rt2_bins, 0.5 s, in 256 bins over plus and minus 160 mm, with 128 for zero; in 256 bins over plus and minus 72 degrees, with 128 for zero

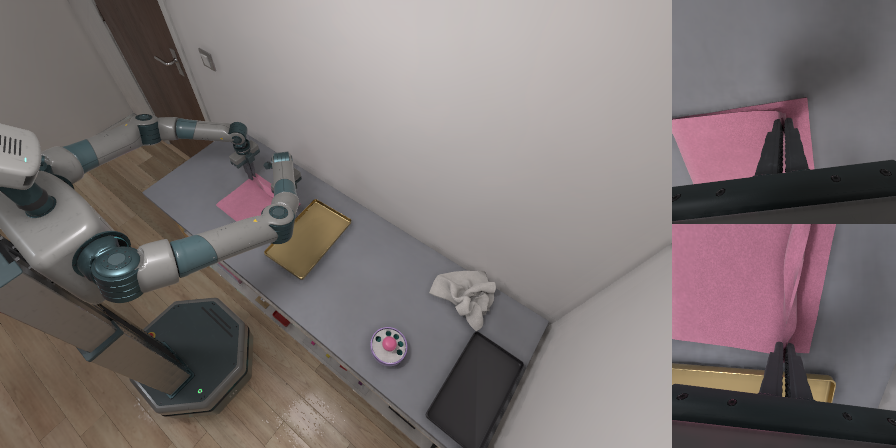R 712 -127 47, 0 0 -100, 100 0 0, 5. L 714 123 46, 1 0 -100, 100 0 1, 5. Base. Camera 122 -898 1283, 42 37 -83, 64 -77 -1

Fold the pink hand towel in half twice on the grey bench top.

0 129 128 125 128 129 128 246 130 128 125 128 128 128 250 128 128 128
